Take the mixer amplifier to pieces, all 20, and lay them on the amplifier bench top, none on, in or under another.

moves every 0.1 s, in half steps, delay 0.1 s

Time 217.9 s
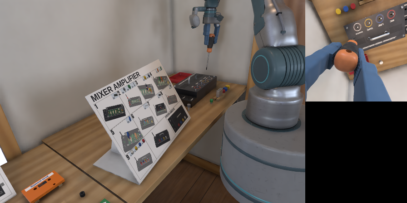C526 R574557545493600498401493490031e587465456

R519498488504604500500
R519498486504604500500
R519500486502602499500
R518502486502602499500
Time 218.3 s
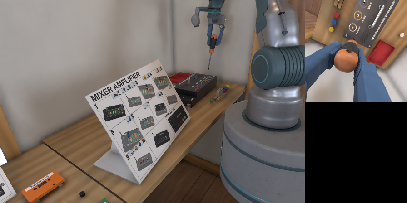C526 R578558543494600505422492562031e589461450

R518504488502604499500
R519504487501604498500
R519504487501602498500
R516506489501594496500
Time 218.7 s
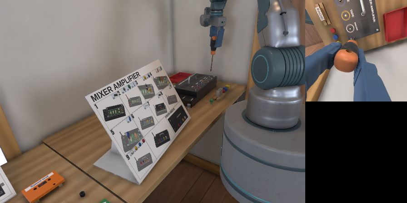C526 R582559541500600508487492599031e589459447

R514508488501582496500
R510512490500560498500
R507514493500538500500
R502514493500520500500
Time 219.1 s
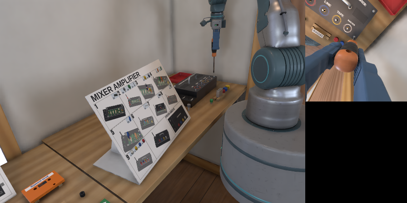C526 R585563539505600507533492594031e588460448

R501512496
R500506496
hold
hold
